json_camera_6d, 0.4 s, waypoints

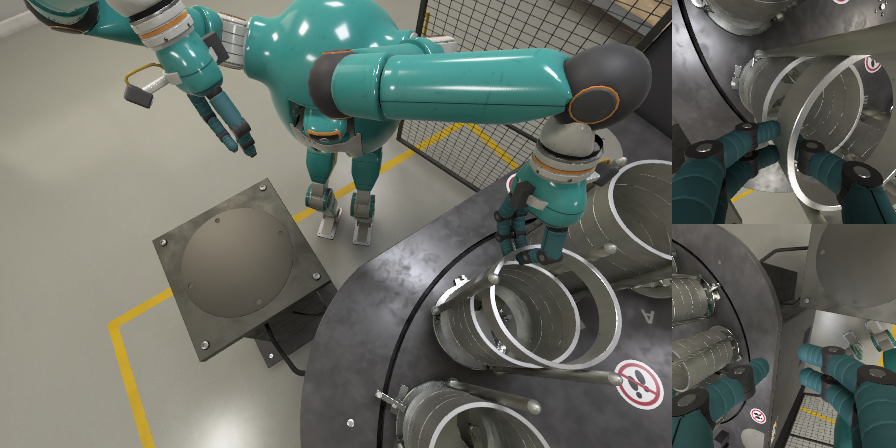R -139 -120 459, 31 61 73, -60 -47 65, 24, tips 0 -21 145, 12 20 147, -12 20 147. L 266 39 450, 13 69 71, 21 68 -70, 2, tips 0 8 145, 12 -10 146, -12 -10 146. Camera 853, -6 -39 -92
{"right": {"position": [-0.139, -0.120, 0.459], "rotation": [-0.738, 0.638, -0.220, -0.599, -0.470, 0.648], "gripper": 0.024, "thumb": [0.000, -0.021, 0.145], "index": [0.012, 0.020, 0.147], "middle": [-0.012, 0.020, 0.147]}, "left": {"position": [0.266, 0.039, 0.450], "rotation": [0.969, -0.240, 0.053, 0.208, 0.684, -0.699], "gripper": 0.002, "thumb": [0.000, 0.008, 0.145], "index": [0.012, -0.010, 0.146], "middle": [-0.012, -0.010, 0.146]}}

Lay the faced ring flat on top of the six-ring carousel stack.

{"right": {"position": [-0.139, -0.121, 0.458], "rotation": [-0.738, 0.637, -0.220, -0.599, -0.469, 0.649], "gripper": 0.024, "thumb": [0.000, -0.021, 0.145], "index": [0.012, 0.020, 0.146], "middle": [-0.012, 0.020, 0.147]}, "left": {"position": [0.268, 0.055, 0.490], "rotation": [0.969, -0.240, 0.052, 0.206, 0.681, -0.703], "gripper": 0.000, "thumb": [0.000, -0.015, 0.131], "index": [0.012, 0.009, 0.137], "middle": [-0.012, 0.008, 0.137]}}
